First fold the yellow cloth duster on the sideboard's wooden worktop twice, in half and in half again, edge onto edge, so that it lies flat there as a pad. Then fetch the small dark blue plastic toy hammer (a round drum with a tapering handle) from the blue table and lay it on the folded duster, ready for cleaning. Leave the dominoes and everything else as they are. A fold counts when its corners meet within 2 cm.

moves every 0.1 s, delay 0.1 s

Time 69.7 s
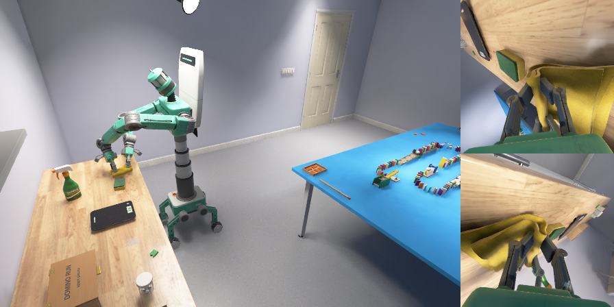C528 R321727628509565424548430446008e282681747 L305727614544572447453569554008e349639626

hold
hold
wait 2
L500498502
R500498503 L499498503
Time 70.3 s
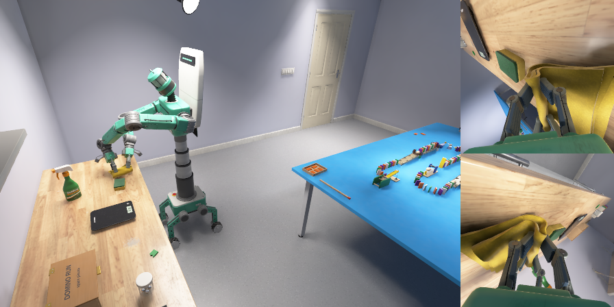C528 R321727628509564424548430447008e283681746 L305727614544572447453569554008e349639625

hold
hold
hold
R501501501 L501500501
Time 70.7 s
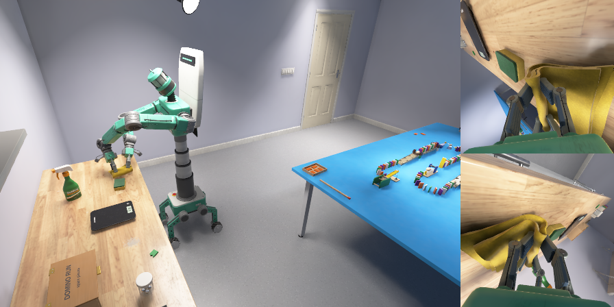C528 R321727628509564424548430447008e283681747 L305727615544572447453569554008e349639625

R501503501 L501502501
R500504502 L501504501
R500503502500500500510 L500504501500501500510
R500501502500500500506 L500501501500501500506
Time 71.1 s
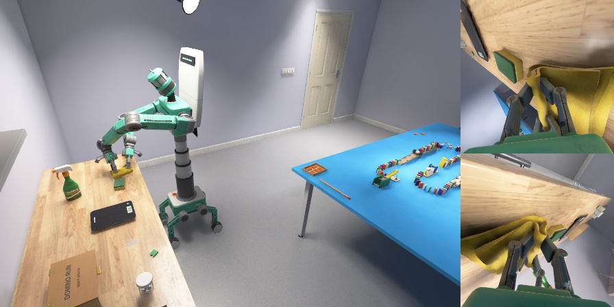C528 R321728628509564424548430447008e283682747 L305729615544572447453569554008e348640625

R501498501500501500517 L501498501500500500516
R502496500 L502496500
R503496499500500500521 L503496499500500500528
R504495498 L504495498
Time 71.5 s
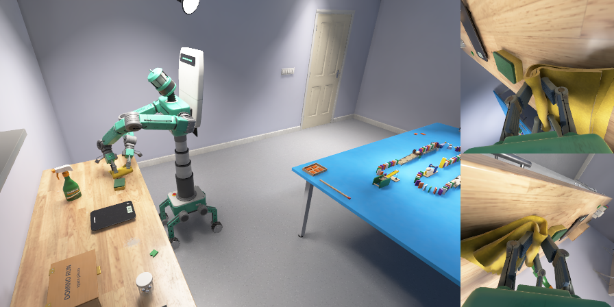C528 R321728628508564424548430446015e283682747 L305729614544572447452569554022e348640625

R504494498500500500530 L504494498500501500516
R504493498 L504494497
R503495498 L504494497
R503495498 L504495497
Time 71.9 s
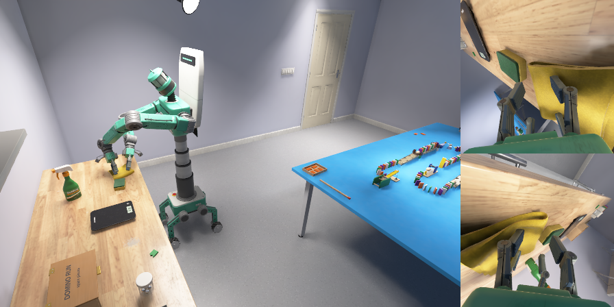C528 R323726627508564424548431446048e284681745 L306727613543572446453569555048e350638624

R503495498 L503495498
hold
hold
hold
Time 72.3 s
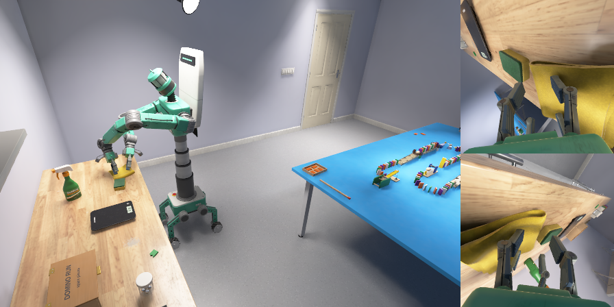C528 R323725626508565424548431446048e285680744 L307726612543572446453569555048e351636623

R500489504504500501500 L500489502499495501500
R499480506508500503497 L501478503498491503500
R498477508512499505500 L502469502497486505500e504490498
R496484511515499507493e504470489 L504468501496484505505e505491497
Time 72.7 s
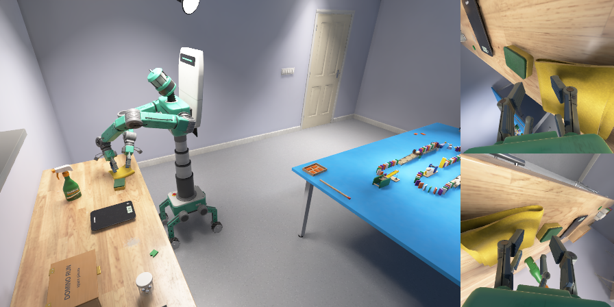C528 R323721627507570429550436442048e284675742 L307721612546573449447568550048e351634623

R495489510517498507500 L503475499496482506500
R495494509518498507488 L502485500496481506508
R494496509518499507500 L502491500495481506500
R495498510517499508495 L503491500495482506504
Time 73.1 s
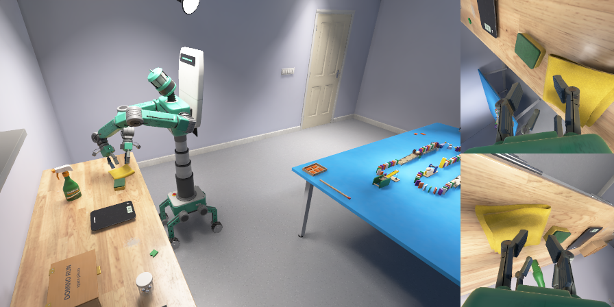C528 R321717630500585447557456430036e287663737 L308712612551574457431565530056e354630622

R495499510517499508500e516490483 L503490501496482506500
R495500510517499507497 L503490500496481506504
R495505509518499507500 L503491499496481506500e502503495
R495512509517499507500 L504491499496482506503e504502494
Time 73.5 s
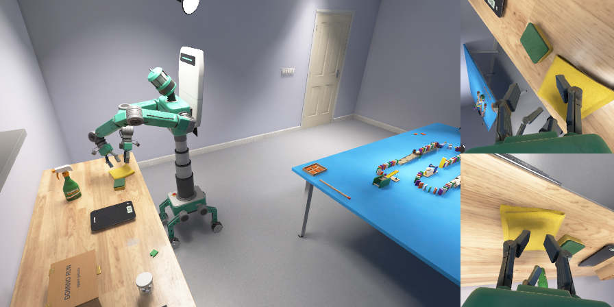C528 R318718634492595469561480423028e293657731 L309709611555576467420560506064e354629621

R497521506514499506500 L504489499496482506500e505500494
R499528504510499505500 L504488500495482506504
R501528503 L504489500496482506500
R501520502 L505490501496481506504
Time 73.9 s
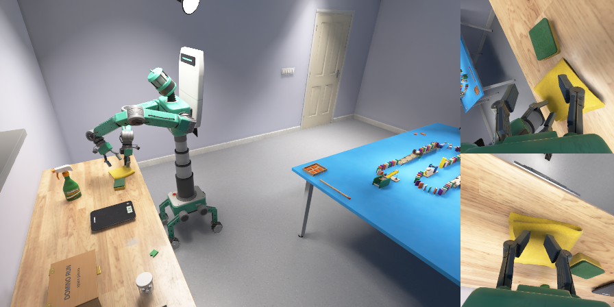C528 R317728635485598487563499422028e301659724 L310706610556580476417553482071e357627619

R500510502 L505490502496481506500
R500500502500500500500 L504490503496482506504
R500487502 L505490503496482507500
R500474503e499489501 L505490504496482506503
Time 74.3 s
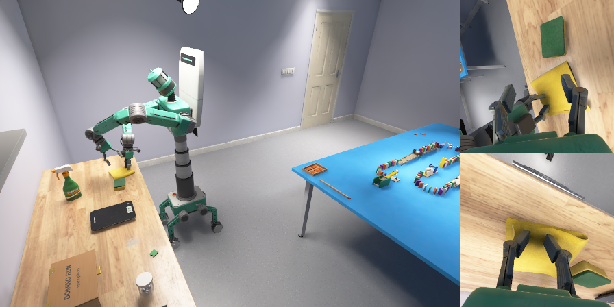C528 R317731635484598487563500422028e302661723 L312702611553583486421544458079e361623617

R497462509e492483507 L506491505496482506500
R494456517500499500512e486478513 L505491506496481506504
R488461529501496499500e477479522 L505492507496481506500
R485470538502492498521e471484530 L505492508496482506503
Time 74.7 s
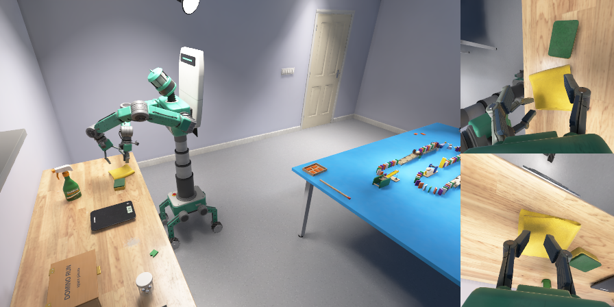C528 R315716639484598487564500423028e298654726 L314699612548587495431534436086e366619614

R481479546503491498500e468491535 L506493509495482506500
R480484550503491498519 L506492510496482506503e513491494
R479486551503491498500 L506493511496482507500e513491494
R479487550503491498509 L506493512496481507503e513491496
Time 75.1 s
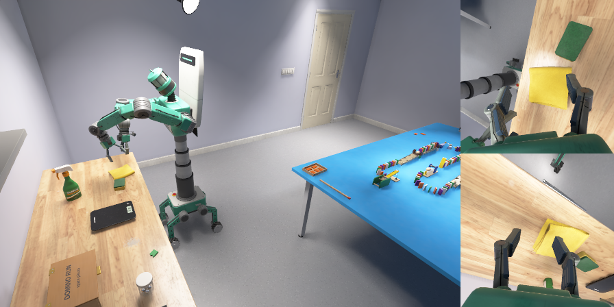C528 R308709657488599488573500432058e285648741 L316697615541591501448524418092e371614613

R480487550504491498500 L507494513496481506500
R480487550504491498509 L507494513496482506504
R479486550504491498500e482494545 L507494514496482506500
R480486550503491498509e484499545 L507494514496482506503
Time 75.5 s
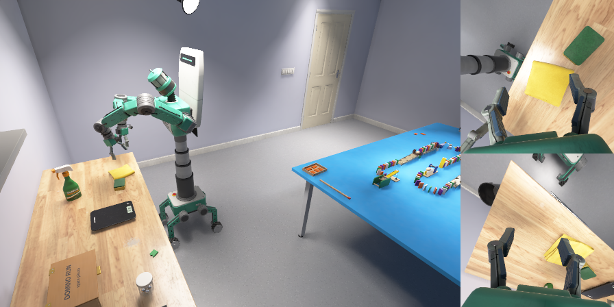C528 R299704677492599491581501442076e275645759 L318695620532595505469515406099e377608612

R480487550503491498500e486500547 L507494515496482506500
R479487551503491498509e489500548 L507494515496482507503
R480487550504491498500e492499547 L507494515496481507500
R480487550504491498509e495499547 L507494515496481506503
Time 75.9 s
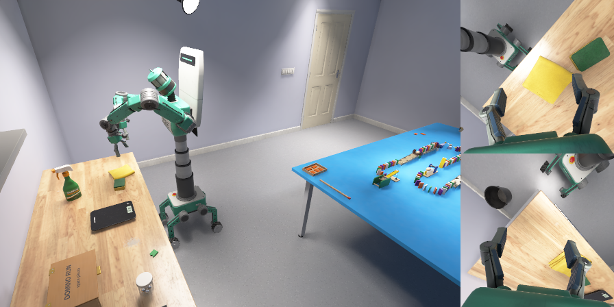C528 R290698697496600493588501452095e269644779 L321694625522597506494507400105e383601614

R480486550503491498500e498498547 L507494515496482506500
R479487550503492498508e500500547 L507494514496482506504
R480487548503492498500e502502544 L507494515496482506500
R482488544503492498503e504501539 L507494514496482506503
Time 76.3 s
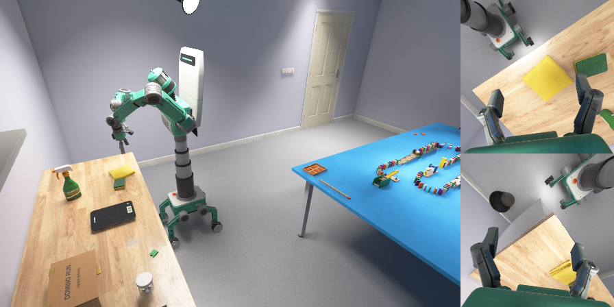C528 R282694716499600497593500463113e268643799 L323692631512599505520502402112e389594619

R486490535503494499500e504501530 L507495514496483506500
R491493525502496499500e503502520 L507495512497484506500
R496496513 L506496509497487505500
R499498504501499500500 L504496506498490503500
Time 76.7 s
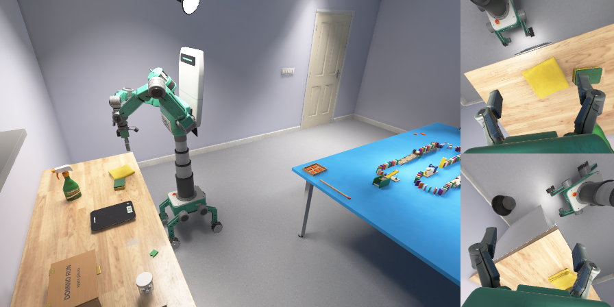C528 R277690729501600499596499471116e270643813 L326690636503600501542500409115e393587626

L503498503
R501499499
L502499499500500501500
hold
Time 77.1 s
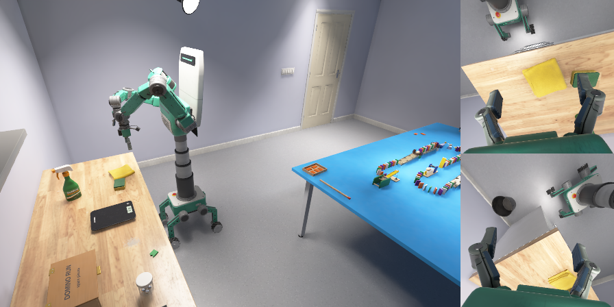C528 R276690730501600500596499471116e270643814 L326690638501600500548499412115e394585630

hold
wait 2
R501498499
R502498498 L502500499
hold
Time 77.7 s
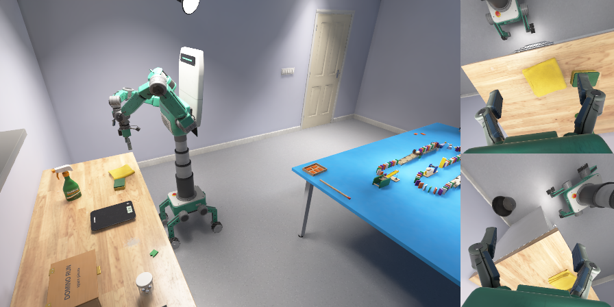C528 R276690730501600500596499471116e270643814 L326690637500600500548499412115e394585630

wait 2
L501498500
hold
B497502503
B493505506
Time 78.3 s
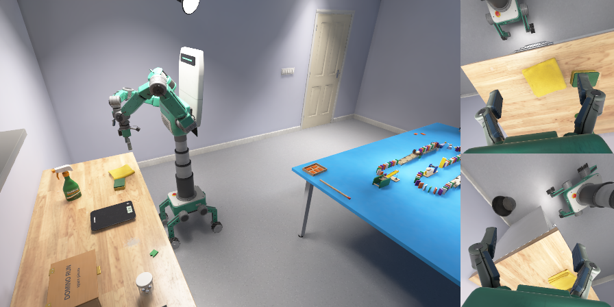C528 R276690729501600500596499471116e270643814 L326690637500600500548499412115e394585629

B490508510
B487511513
B483514516
B479516519
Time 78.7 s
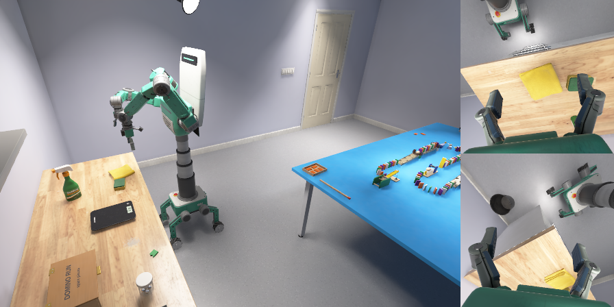C528 R281690726501600500596499474116e272643809 L333690635500600499550499414115e402585629

B476518523
B473521526
B470523529
B466525532
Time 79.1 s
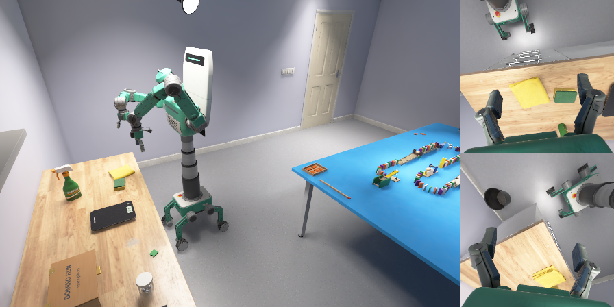C528 R294690717501600500598499480116e279643799 L351690629500600500556499417115e420585627

B463528535
B460530537
B457532540
B454534543
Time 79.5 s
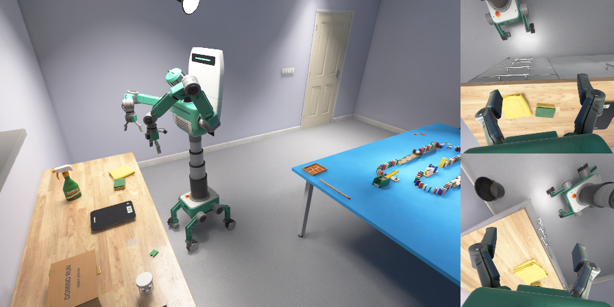C528 R314690705501600500599499489116e292643786 L380690623500600500563499423115e449585628

B452536545
B450537547
B447538550
B445540552
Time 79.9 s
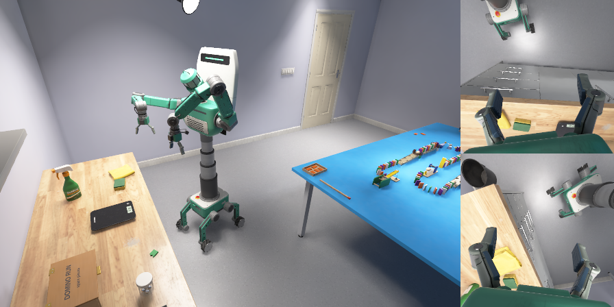C528 R342690691501600500600499502116e310643769 L418690619500600500573500431115e485585632

B443541553
B442542554
B439544557
B438545558
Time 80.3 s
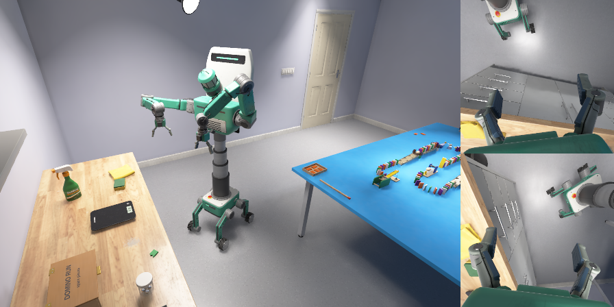C528 R377690681501600500599499517116e334643753 L463690620500600500582500443115e528585644

B437545558
B436546559
B435546561
B434547561
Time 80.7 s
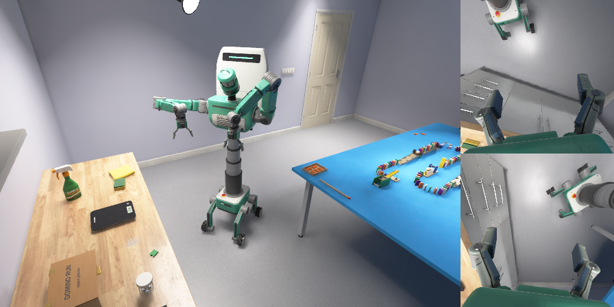C528 R418690675501600500594499533116e363643740 L513690630500600500590500457115e572585664

B434547561
B434547561
B434547562
B435547561
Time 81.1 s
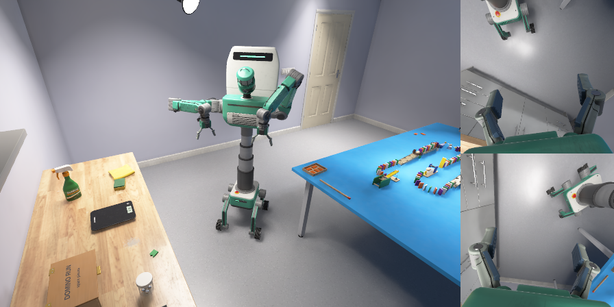C528 R461690677500600500587499549116e396643731 L562690649500600500596500474115e615585693

B435547561
B435546560
B436545559
B437545558
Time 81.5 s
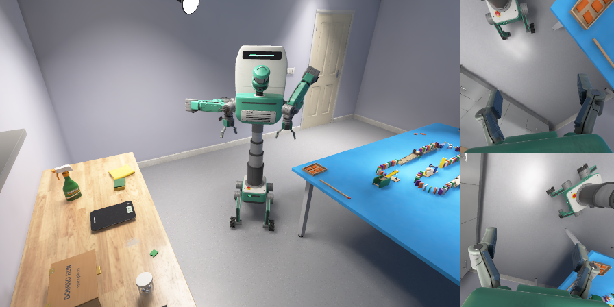C528 R503690686500600501578499563116e429643728 L607690675500600500600500491115e651585728

B439544557
B441543556
B442542555
B443541553
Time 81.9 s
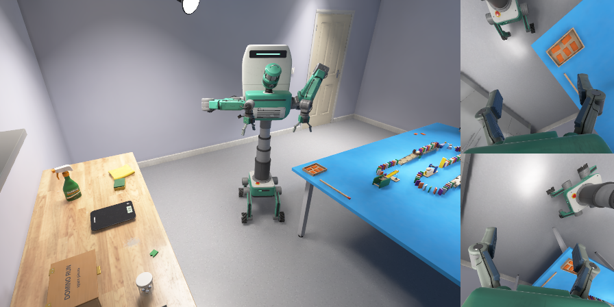C528 R540690701500600500566500575116e460643730 L645690708500600500600500507115e680585766

B445540551
B448538549
B451536546
B453535544
